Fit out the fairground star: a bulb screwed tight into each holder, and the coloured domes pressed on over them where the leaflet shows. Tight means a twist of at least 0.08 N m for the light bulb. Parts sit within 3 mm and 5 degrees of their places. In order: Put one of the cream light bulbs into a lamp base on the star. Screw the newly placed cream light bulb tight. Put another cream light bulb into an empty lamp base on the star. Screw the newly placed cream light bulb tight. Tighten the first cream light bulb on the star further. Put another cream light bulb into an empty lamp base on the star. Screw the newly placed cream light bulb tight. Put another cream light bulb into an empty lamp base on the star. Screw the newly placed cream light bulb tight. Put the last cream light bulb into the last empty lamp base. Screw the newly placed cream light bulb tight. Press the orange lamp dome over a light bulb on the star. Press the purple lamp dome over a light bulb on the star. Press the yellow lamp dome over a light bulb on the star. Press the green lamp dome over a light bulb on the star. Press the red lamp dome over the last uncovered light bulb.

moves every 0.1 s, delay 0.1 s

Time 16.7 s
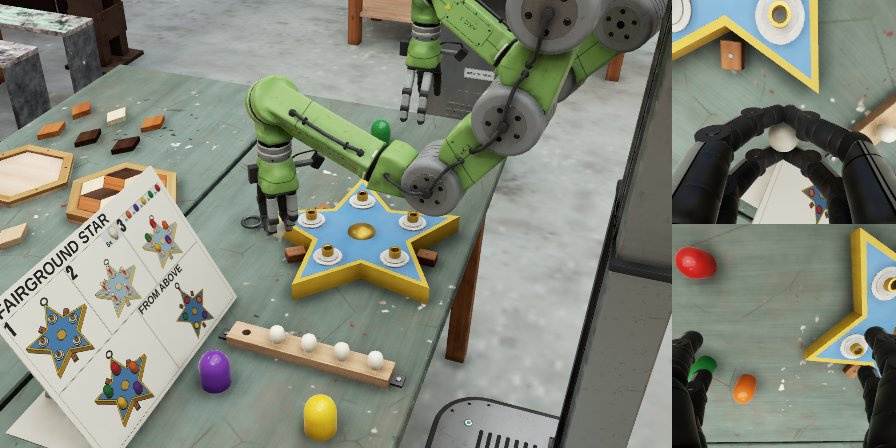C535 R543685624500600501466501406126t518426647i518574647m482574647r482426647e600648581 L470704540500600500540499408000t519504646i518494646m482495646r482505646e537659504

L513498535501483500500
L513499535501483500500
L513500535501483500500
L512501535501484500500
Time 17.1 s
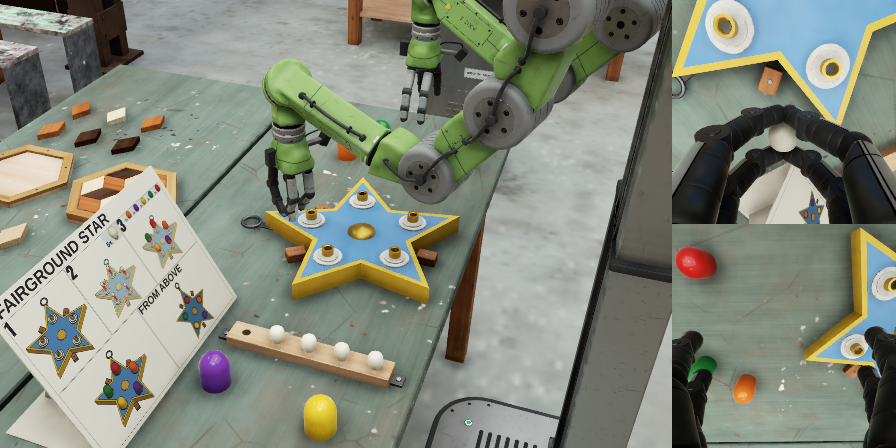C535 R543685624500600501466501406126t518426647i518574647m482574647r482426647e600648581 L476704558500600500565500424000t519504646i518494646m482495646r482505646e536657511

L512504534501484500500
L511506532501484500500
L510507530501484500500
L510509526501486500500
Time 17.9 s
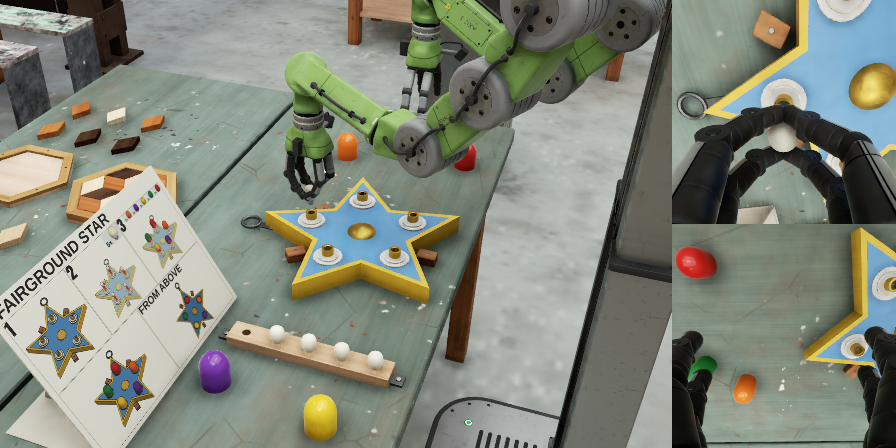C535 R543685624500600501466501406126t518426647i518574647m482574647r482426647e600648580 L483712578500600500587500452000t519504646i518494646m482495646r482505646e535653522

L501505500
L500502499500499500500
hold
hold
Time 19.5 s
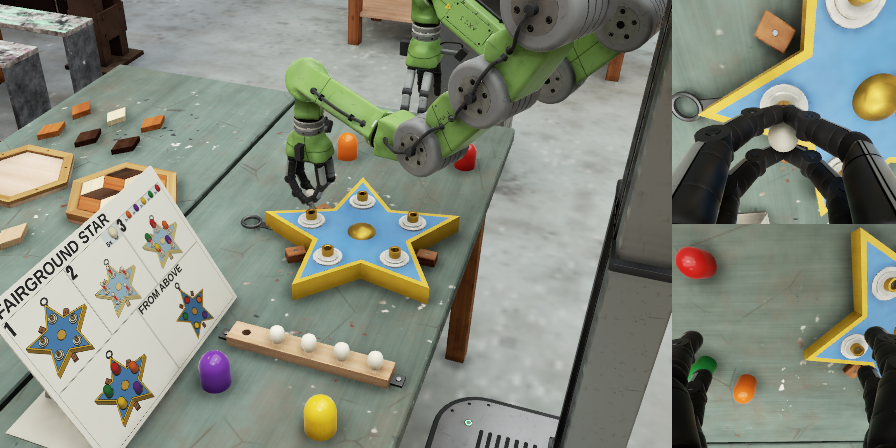C535 R543685624500600501466501406126t518426647i518574647m482574647r482426647e600648580 L482714578500600500589500455000t519504646i518494646m482495646r482505646e535653522

L502504500500497500500
L502505499501497500500
L501504499501497500500
L501503499
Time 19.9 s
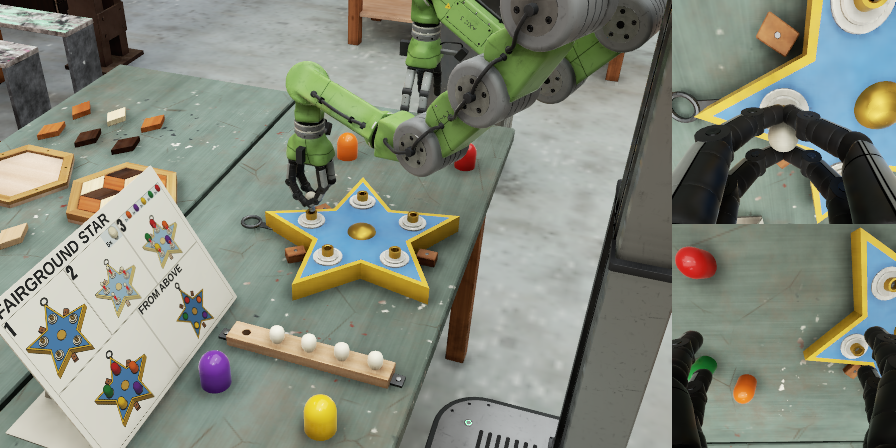C535 R543685624500600501466501406126t518426647i518574647m482574647r482426647e600648580 L483716579501600501591500459000t519504646i518494646m482495646r482505646e535653522

L501502499500499501500
L501501499500499501500
L501501499
Lt500488494i500518491m500517492r500483492
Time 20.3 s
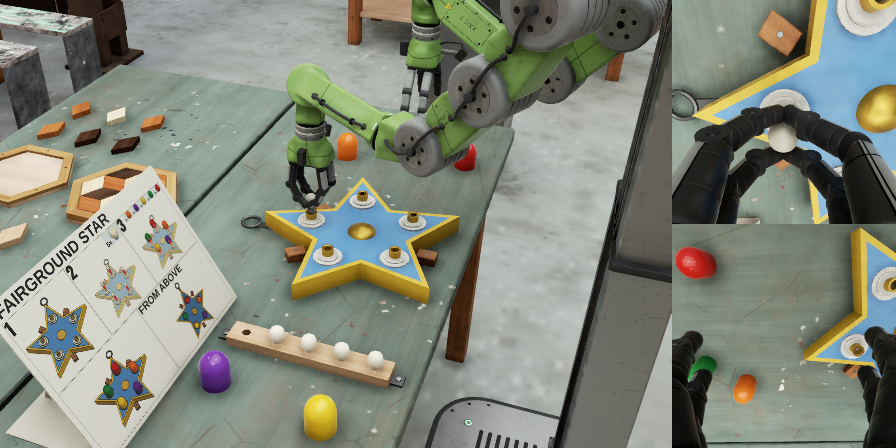C535 R543685624500600501466501406126t518426647i518574647m482574647r482426647e600648580 L483717579500600500592500460000t519504646i518494646m482495646r482505646e536653522

Lt500487494i500519490m500518491r500482491
Lt500485492i500521488m500520489r500480489
Lt500483491i500525486m500524486r500476486
L501499499
L501497498
L500497498t500485492i500521488m500520489r500480489
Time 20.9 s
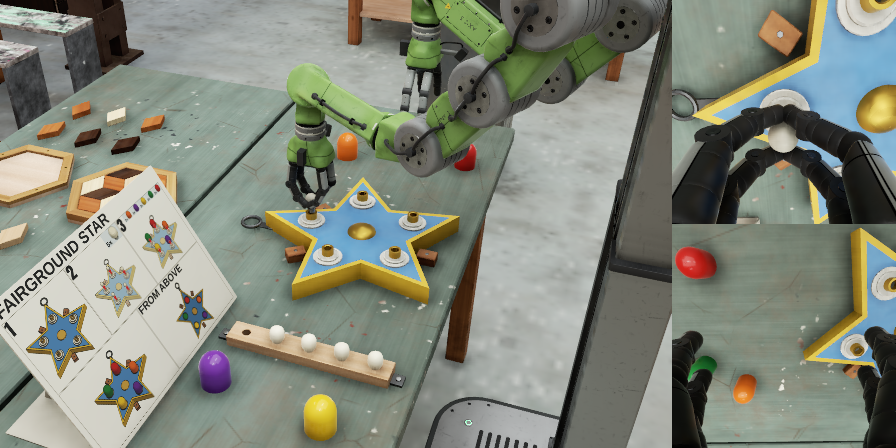C535 R543685624500600501466501406126t518426647i518574647m482574647r482426647e600648581 L483717579500600500592500460000t519504646i518494646m482495646r482505646e536654522

L500497498t500488494i500518491m500517491r500483491
Lm500518491
L501498497t499487493i500519490
Lm500519490r500482490
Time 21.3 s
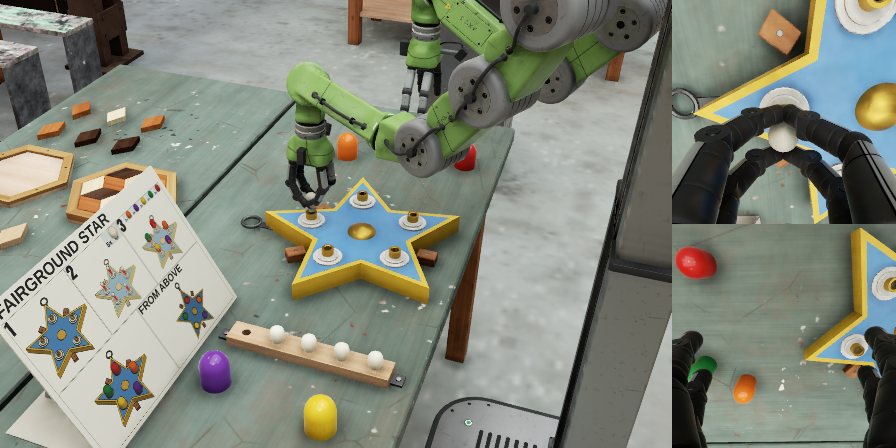C535 R543685624500600501466501406126t518426647i518574647m482574647r482426647e600648581 L483716578500600500592500460000t519504646i518494646m482495646r482505646e536654521

Lt499486493i500520490r500481490
Lt500486493i500520489
Lm500520489r500480489
Lt500485492i500522488m500521489
L500500500r500479489
Lm500522488r500479488
L501500500t500484492i500523488r500478488
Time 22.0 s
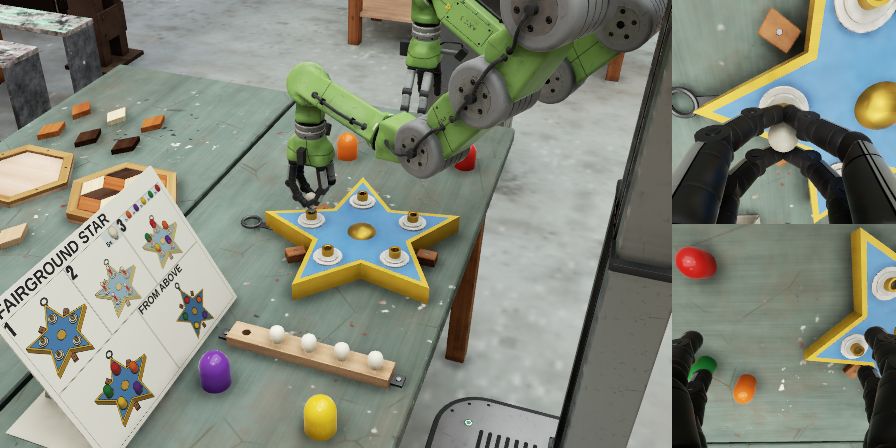C535 R543685624500600501466501406126t518426647i518574647m482574647r482426647e600648581 L483716578500600500592500460000t519504646i518494646m482495646r482505646e536654522

L501501500t500484491i500523487
Lm500523487r500477487
Lt500483491i500524486
Li500525486
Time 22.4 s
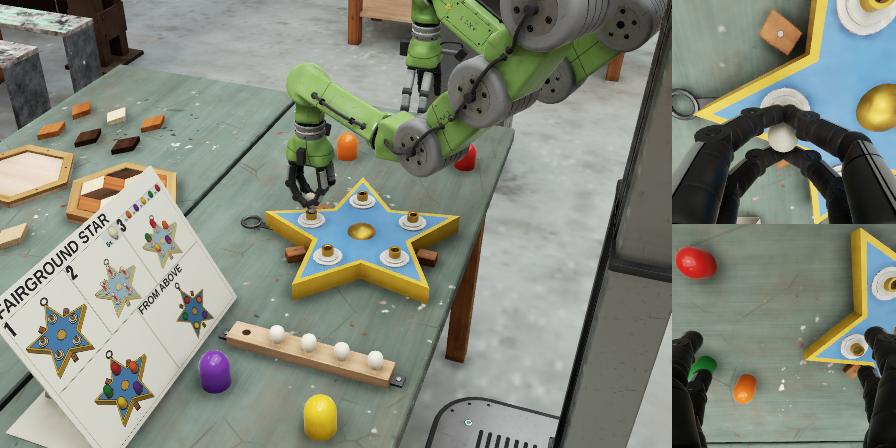C535 R543685624500600501466501406126t518426647i518574647m482574647r482426647e600648580 L483717579500600500592500460000t519504646i518494646m482495646r482505646e536653522

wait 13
L501500498
L501501498
L501501499
L501501499
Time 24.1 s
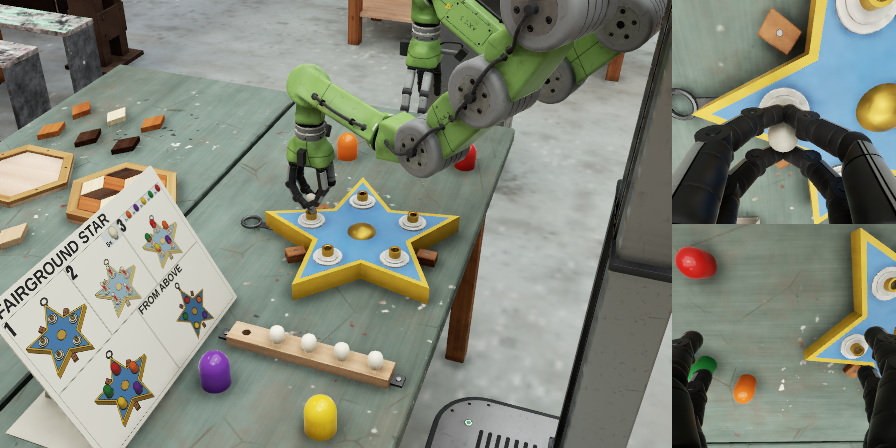C535 R543685624500600501466501406126t518426647i518574647m482574647r482426647e600648580 L483717578500600500592500460000t519504646i518494646m482495646r482505646e536654522

hold
L501501499
Lt499488494i500518491m500517491r500483491
Li500519490m500518491r500482491
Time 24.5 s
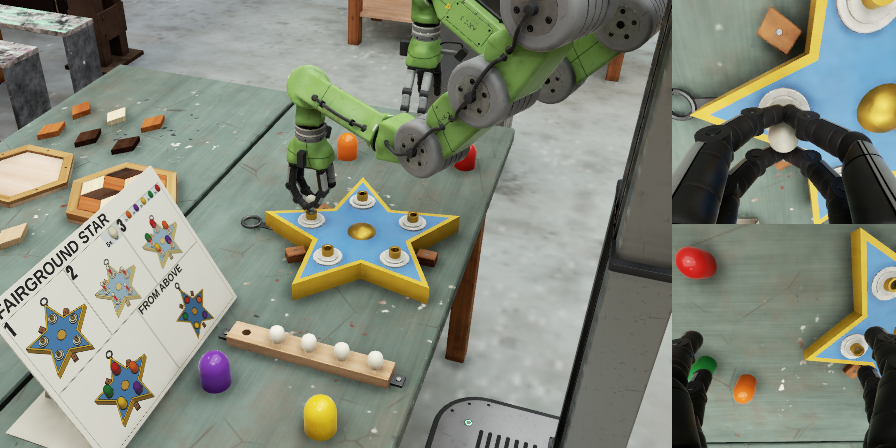C535 R543685624500600501466501406126t518426647i518574647m482574647r482426647e600648581 L483718578500600500592500460000t519504646i518494647m482495646r482505646e536654522

Lt500486492i500521488m500520489r500480489
Lt500488494i500518491m500517491r500483491
hold
Lt500486493i500520489m500519490r500481490
L501500500t500485492i500523488m500522488r500478488
Lt500483491i500525486m500524487r500476487
L501501500
hold
L502501499
hold
L501502500m500523486r500476486
hold
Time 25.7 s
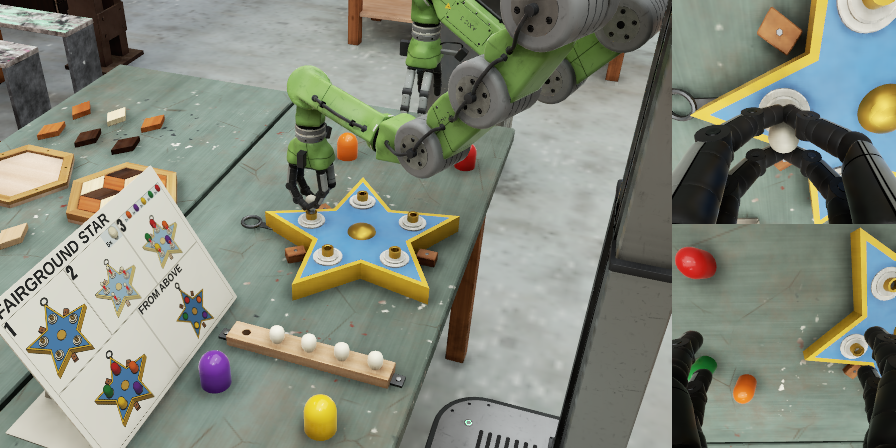C535 R543685624500600501466501406126t518426647i518574647m482574647r482426647e600648581 L483718578500600500592501460000t519504646i518494646m482495646r482505646e536654522

hold
L502500499500508499500
L502500500500518499500
L501501500500532500500
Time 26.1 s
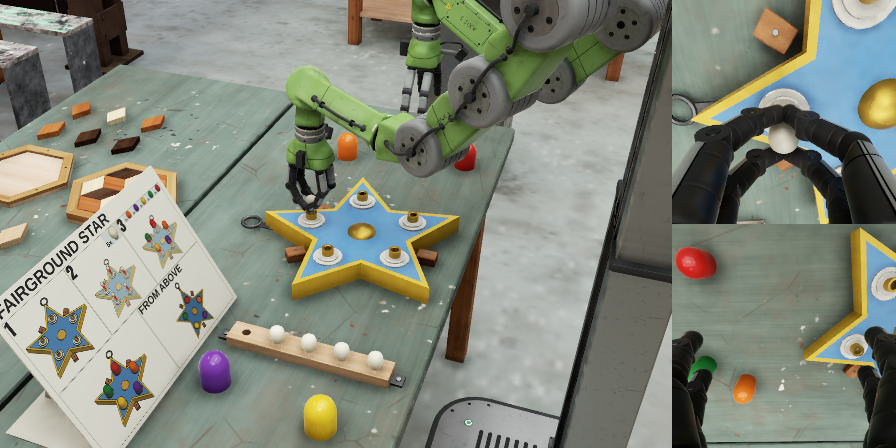C535 R543685624500600501466501406126t518426647i518574647m482574647r482426647e600648581 L483718578500600500586500448000t519504646i518494646m482495646r482505646e535653522

L501500500500544500500
L502500500500549500500m500523487
L501501500500550500500
L501500500500551500500
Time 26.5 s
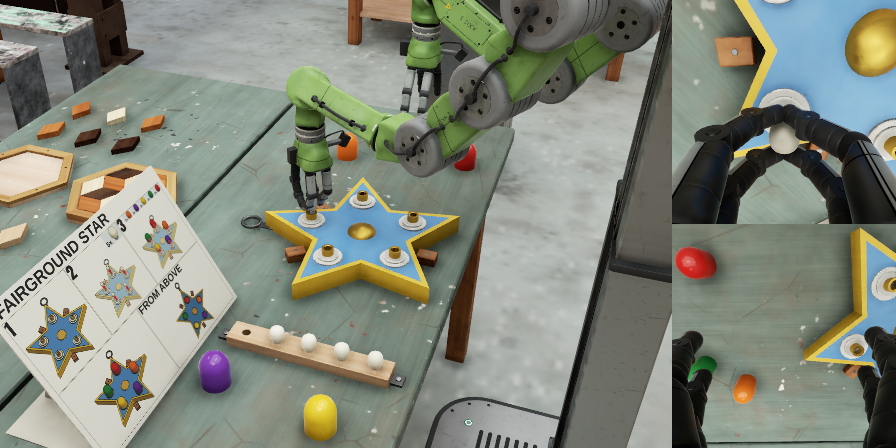C535 R543685624500600501466501406126t518426647i518574647m482574647r482426647e600648581 L483718579500600500533500405000t519504646i518494646m482495646r482505646e536653522

L501500500500552500500
L501500500500551500500
L501500499500551500500
L501500499500551500500
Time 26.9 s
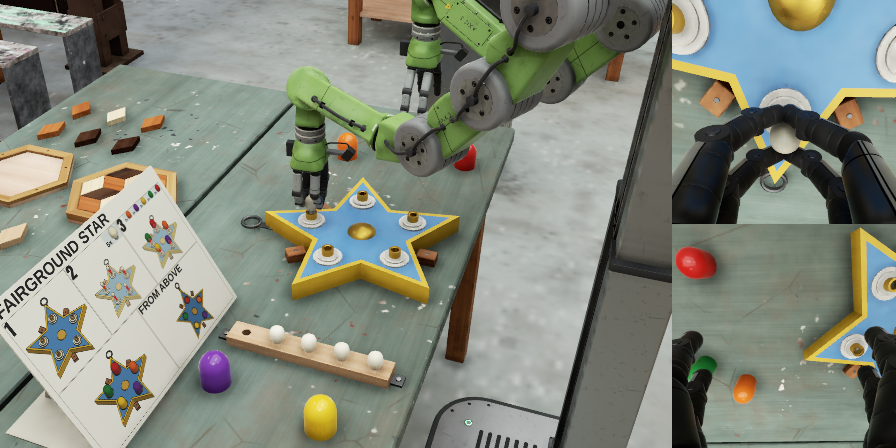C535 R543685624500600501466501406126t518426647i518574647m482574647r482426647e600648581 L483718579500600500449500414000t519504646i518494646m482495646r482505646e536653522

L501500499500551500500
L501500499500550500500e499503501
L501500499500550500500
L501499500500551500500
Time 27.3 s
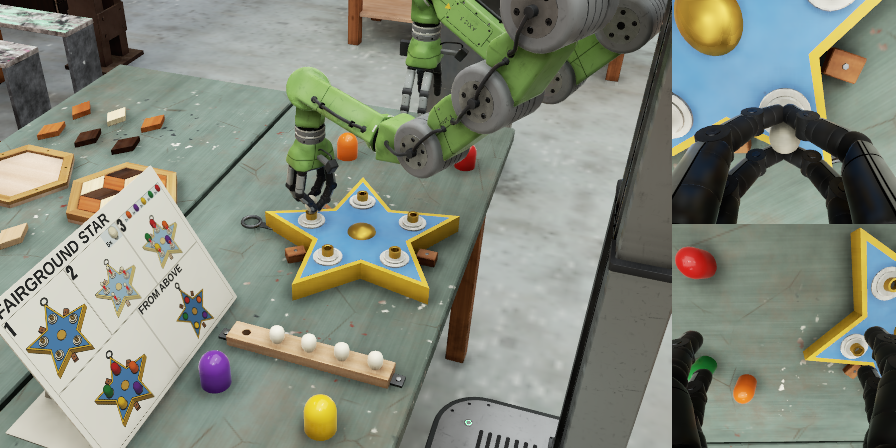C535 R543685624500600501466501406126t518426647i518574647m482574647r482426647e600649581 L483718579500600500406500465000t519504646i518494646m482495646r482505646e536654521

L501499500500548500500
L501499500500537500500
L501499500500524500500
L501499500500512500500
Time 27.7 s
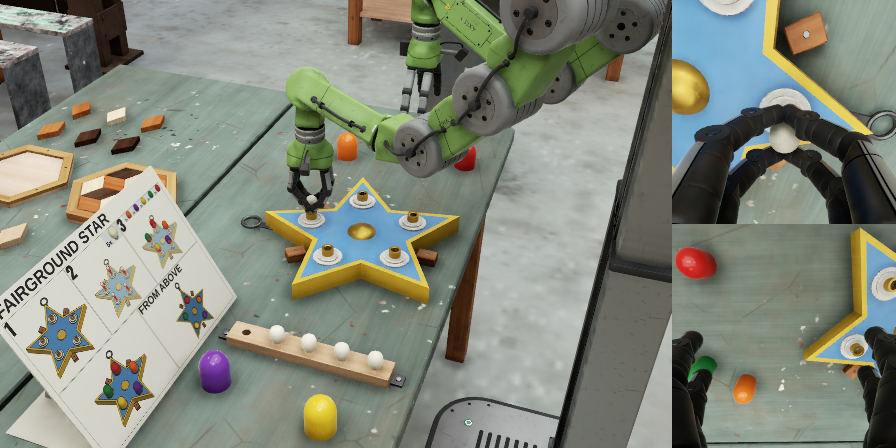C535 R543685624500600501466501406126t518426647i518574647m482574647r482426647e600648581 L483718578500600499402500520000t519504646i518494646m482495646r482505646e535654522

hold
hold
L501499500500507500500
L501499500500516500500
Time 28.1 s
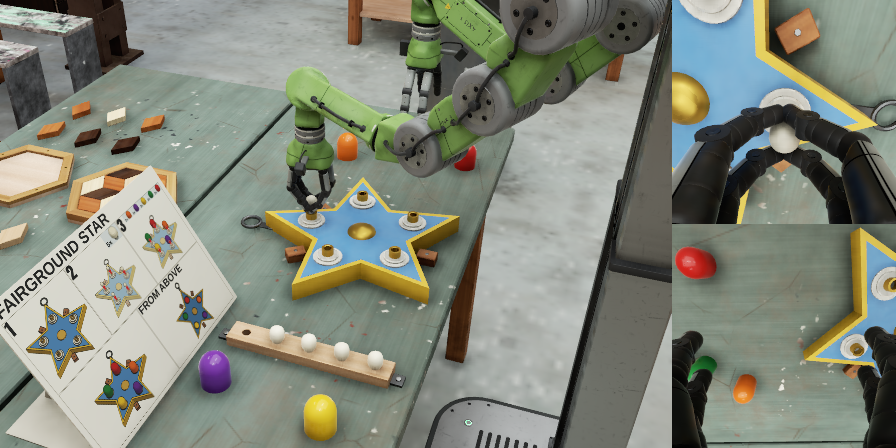C535 R543685624500600501466501406126t518426647i518574647m482574647r482426647e600648581 L484719578500600499404501528000t519504646i518494646m482495646r482505646e535653522

L501499500501529500500
L501499500501540500500
L501499500500546500500
L501499500500547501500
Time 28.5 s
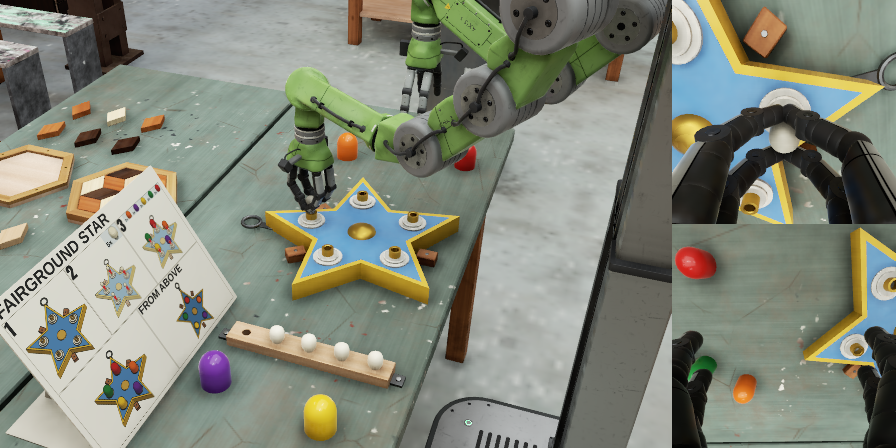C535 R543685624500600501466501406126t518426647i518574647m482574647r482426647e600648581 L483719578500600499433501574000t519504646i518494646m482495646r482505646e535653522

L501499500501547500500
L501499500500547500500
L501499500500546500500
L501499500501547500500
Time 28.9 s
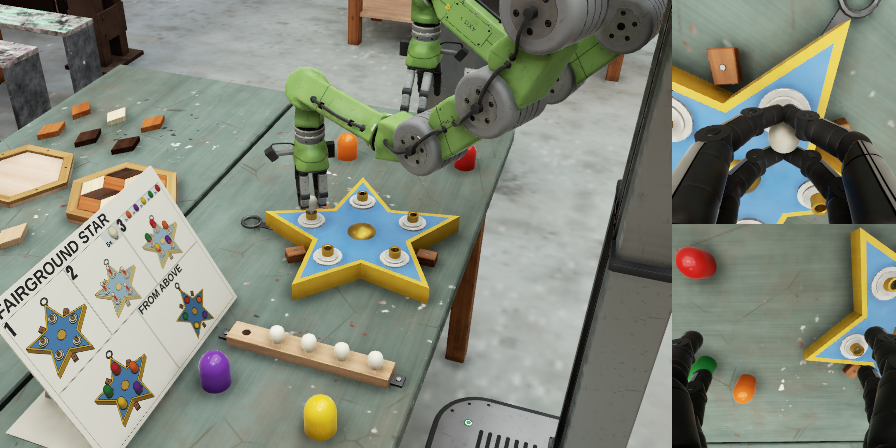C535 R543685624500600501466501406126t518426647i518574647m482574647r482426647e600648581 L483719578500600499498501600000t519504646i518494647m482495646r482505646e535653522

L501499500501547500500
L501499500500547500500
L501499500500547500500
L501499500500547500500
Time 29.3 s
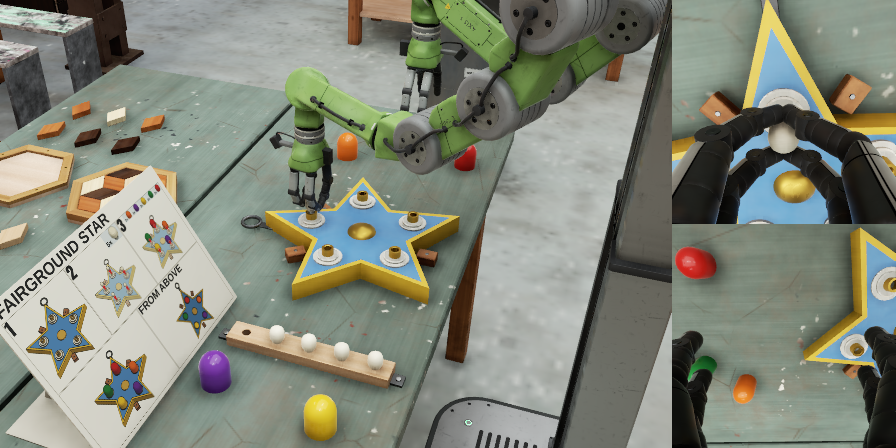C535 R543685624500600501466501406126t518426647i518574647m482574647r482426647e600648581 L483719578500600500570500571000t519504646i518494647m482495646r482505646e535652522

L501499500501547500500e500503500
L501499500501545500500
L501499499500534500500
L501499500500522500500
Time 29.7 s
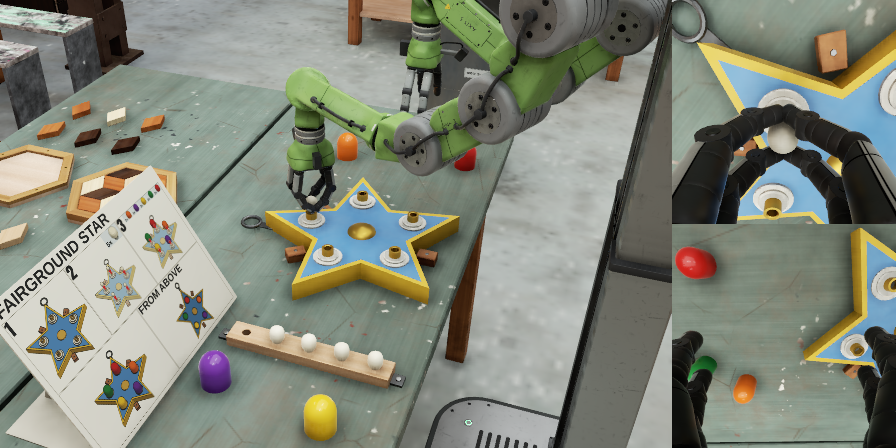C535 R543685624500600501466501406126t518426647i518574647m482574647r482426647e600649581 L483719578500600500597500524000t519504646i518494647m482495646r482505646e535653522

L501499500500511500500
Lt499485492i500523487m500521488r500479488
Lt499484491i500525486m500523487r500476487
hold
Lt500484491i500524486r500477487
Lt500491494i500516491m500515491r500485491
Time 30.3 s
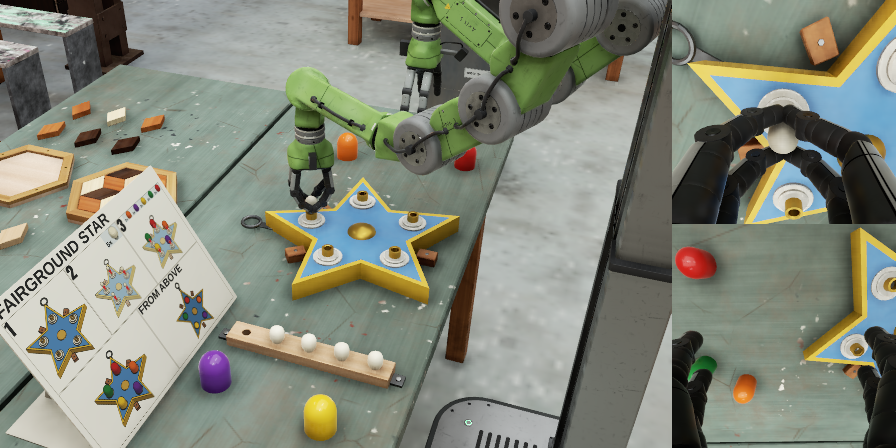C535 R543685624500600501466501406126t518426647i518574647m482574647r482426647e600649581 L483719578500600500599500515000t519504646i518494646m482495646r482505646e535652522

Lt500505499i500500498m500498498r500502498
Lt500515500i500488500m500487500r500513500
Lt500515501i500486501m500486501r500514501
Li500487501m500486502
hold
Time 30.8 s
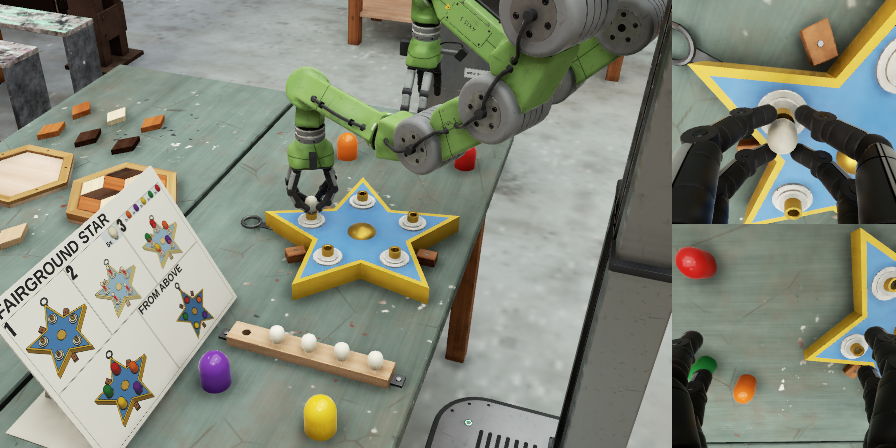C535 R543685624500600501466501406126t518426647i518574647m482574647r482426647e600649581 L483719578500600500599500515021t519519647i518482647m482483646r482517646e535652522

Li500498500m500497500
L500500498500499500500
L500500498500493500500m500501500
L501500499500485500500
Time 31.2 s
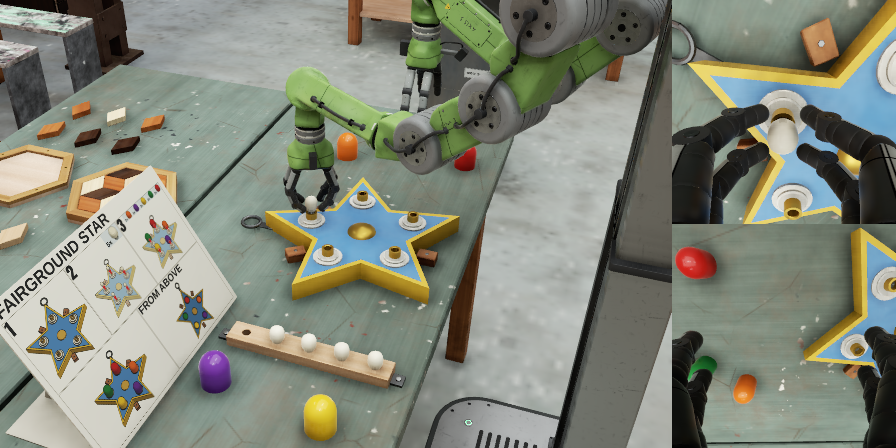C535 R543685624500600501466501406126t518426647i518574647m482574647r482426647e600649581 L483719578500600500598500519024t519520647i518480647m482480646r482519647e535652522

L501499499500471501500
L501499499500458501500
L501499499500451500500
L500498499501449500500
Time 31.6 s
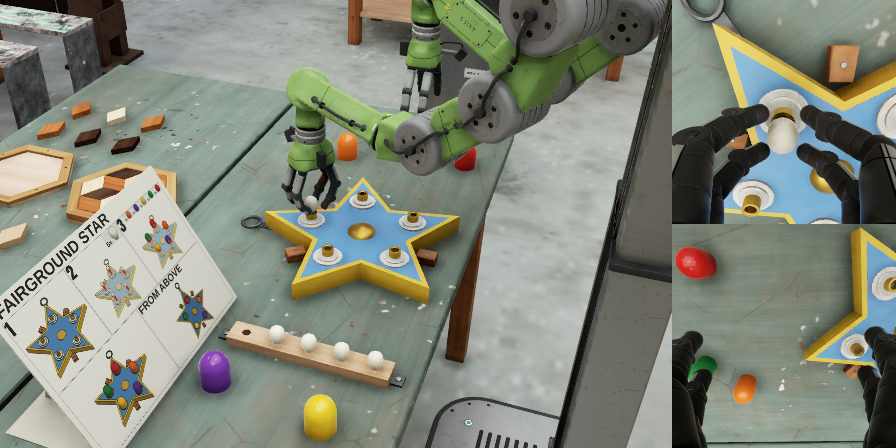C535 R543685624500600501466501406126t518426647i518574647m482574647r482426647e600649581 L483719578500600500572500569024t519520647i518480647m482480647r482519647e535653522

L500499499500449500500
L501500499500448500500
L501499499500448500500
L501499499500449500500
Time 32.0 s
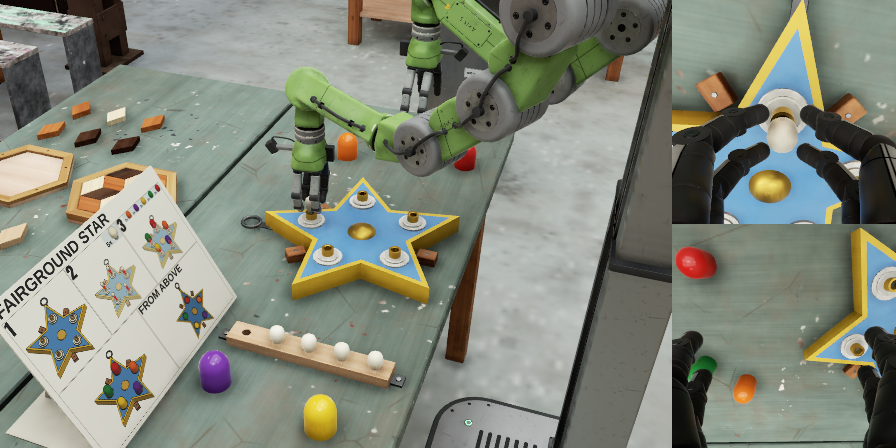C535 R543685624500600501466501406126t518426647i518574647m482574647r482426647e600649581 L483719578500600500502500600024t519520647i518480647m482480647r482520647e535653522

L500499499500448501500
L501499499500448500500
L501499499500449500500
L500499499500449500500
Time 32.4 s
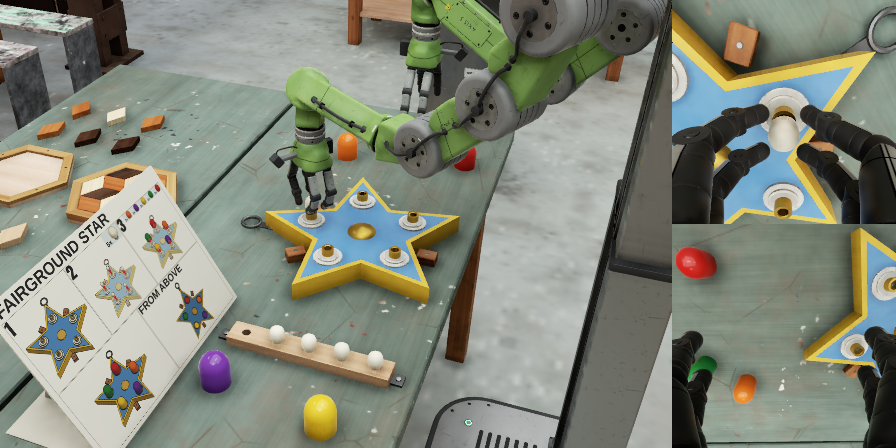C535 R543685624500600501466501406126t518426647i518574647m482574647r482426647e600649581 L483718578500600500424500565024t519520647i518480647m482480647r482520647e536654522

L501500499500449500500
L501500499500448500500
L501499499500449500500
L501498499500449500500
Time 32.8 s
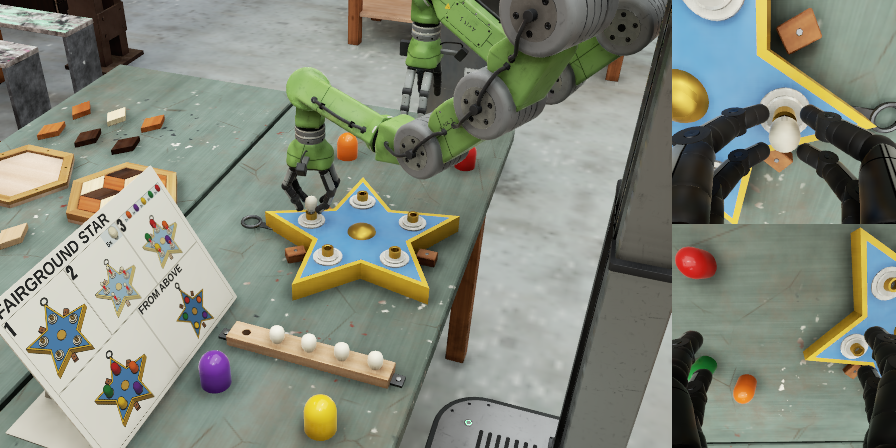C535 R543685624500600501466501406126t518426647i518574647m482574647r482426647e600649581 L483719579500600499400500493024t519520647i518480647m482480647r482520647e536654522

L501499499500449500500
L501500499500448500500
L500499499500448500500
L500499499500448500500
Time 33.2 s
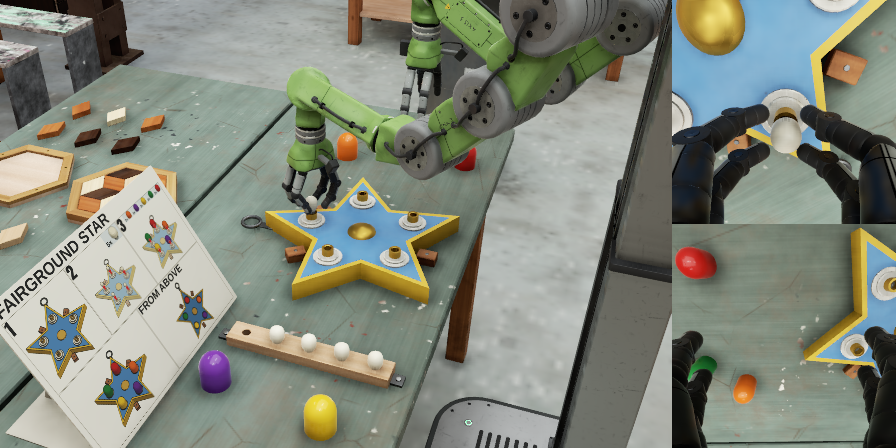C535 R543685624500600501466501406126t518426647i518574647m482574647r482426647e600649581 L483718579500600499428500431024t519520647i518480647m482480647r482520647e536654522

L501500499500448500500
L501499499500449500500
L500498499500449500500
L500499499500449500500
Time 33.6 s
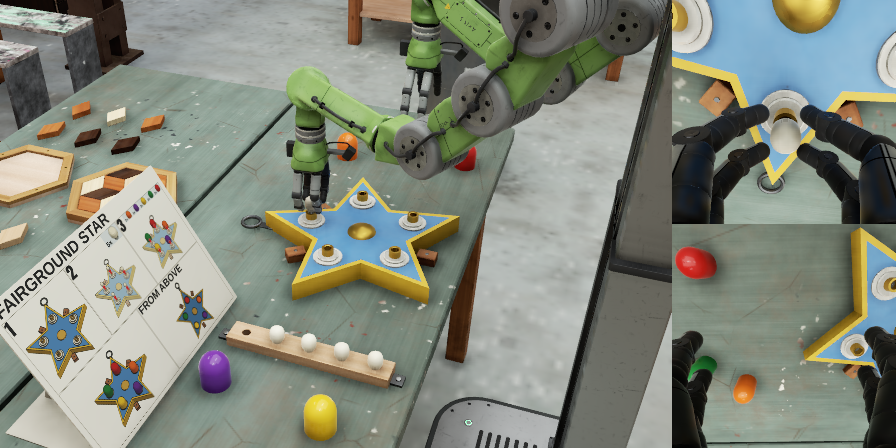C535 R543685624500600501466501406126t518426647i518574647m482574647r482426647e600649581 L483718579501600500507500400024t519520647i518480647m482480647r482520647e535655522

L501500499500449501500
L501499499500449501500
L501499499501449500500
L500499499501453500500
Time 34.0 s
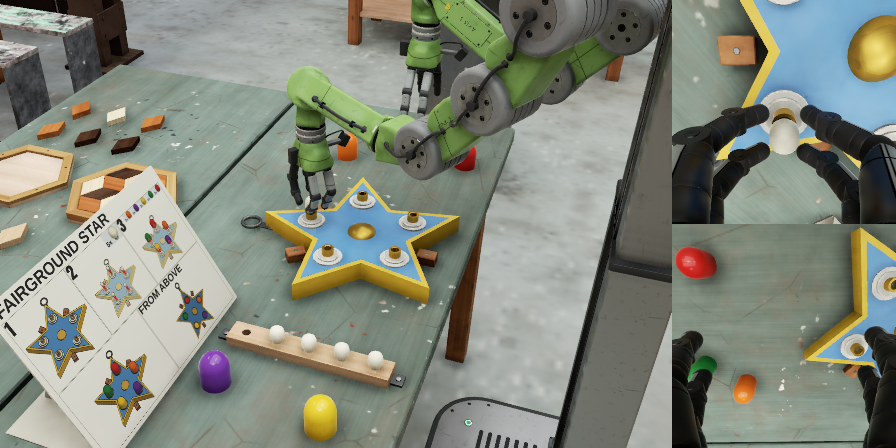C535 R543685624500600501466501406126t518426647i518574647m482574647r482426647e600649581 L483718579500600500568500427024t519520647i518480647m482480647r482520647e536655522

L500499498500465500500
L501499499500479500500
L501500499500490500500
hold
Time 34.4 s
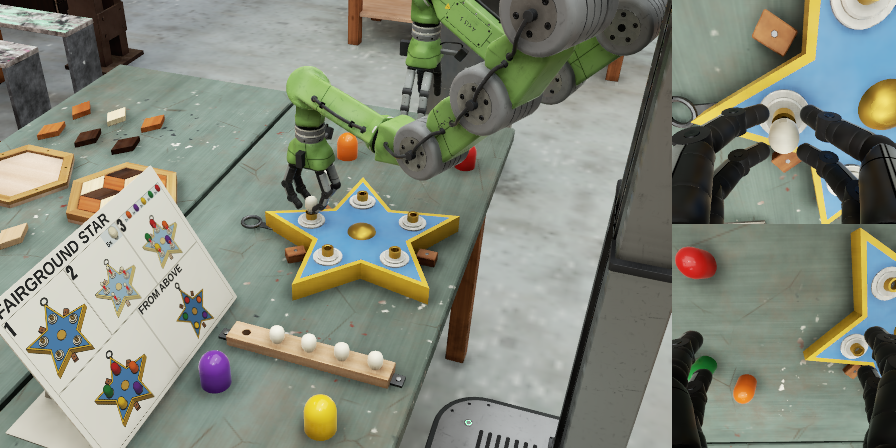C535 R543685624500600501466501406126t518426647i518574647m482574647r482426647e600649581 L483718579500600500590500457024t519520647i518480647m482480647r482520647e535655522

hold
Lt500497500i500503500m500503500r500497500
Lt500495500i500505500m500505500r500495500
Lt500495500i500505500m500505500r500495500
Lt500495500i500505500m500505500r500495500
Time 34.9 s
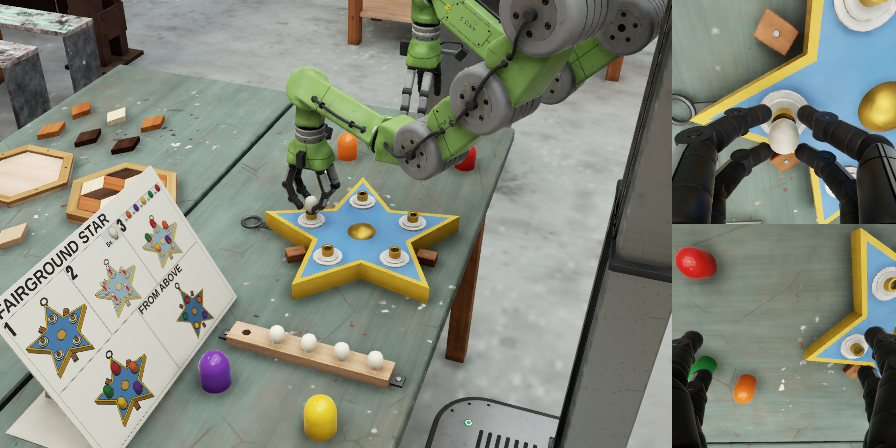C535 R543685624500600501466501406126t518426647i518574647m482574647r482426647e600649581 L483718579500600500590500457016t519516647i518484647m482484647r482516647e535655522

Lt500495500i500505500m500505500r500495500
Lt500495500i500505500m500505500r500495500
Lt500495500i500505500m500505500r500495500
Lt500495500i500505500m500505500r500495500
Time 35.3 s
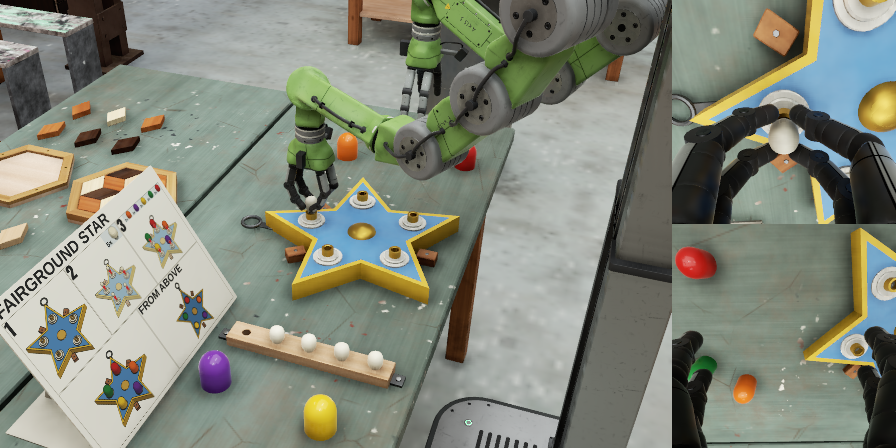C535 R543685624500600501466501406126t518426647i518574647m482574647r482426647e600649581 L483718579500600500590500457005t519510647i518489647m482489647r482511647e535655522

Lt500495500i500505500m500506500r500494500
Lt500495500i500506500m500501500r500494500
L501499499500501500500t500497498i500506497m500507497r500493497
L501499499500507500500t500492495i500513493m500515492r500486492
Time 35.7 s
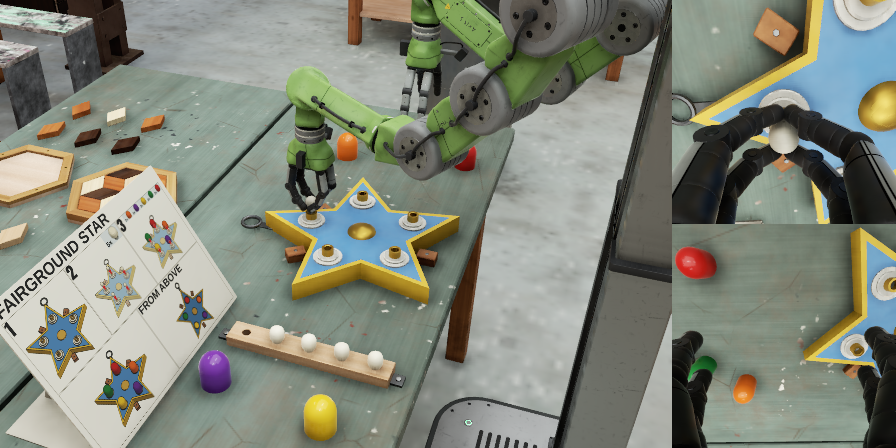C535 R543685624500600501466501406126t518426647i518574647m482574647r482426647e600649581 L483718578500600500590500456000t519506647i518493647m482491647r482507648e535655522

L501499500500516500500t500487492i500520488m500521488r500480488
L501499500500531500500t500488494i500517491m500518491r500484491
L501499499501543500500i500518491m500518491r500483491
L501498499501548500500t500487494i500520490m500520490r500481490
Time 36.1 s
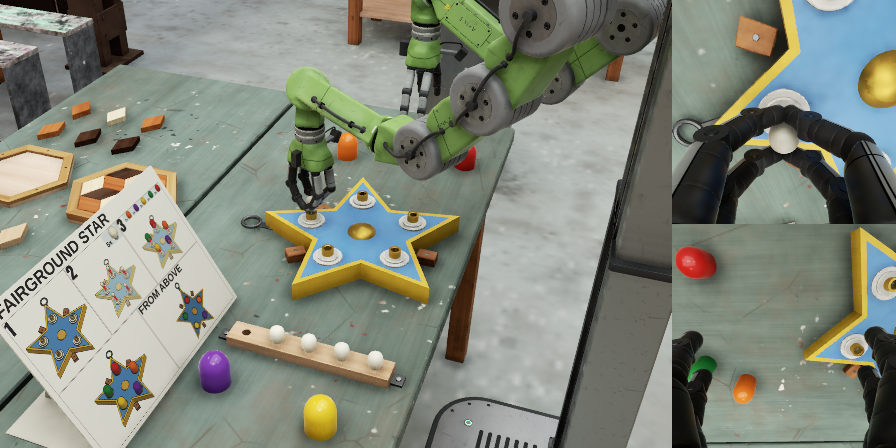C535 R542685624500600501466501406126t518426647i518574647m482574647r482426647e600649581 L483719578501600500563500422000t519505645i518494646m482494646r482505646e536655521

L501498500500549500500t500485493i500522488m500522488r500479488
L501499500500549500500t500485492i500523487m500523487r500478487
L501499499500549500500
L501499499500549500500
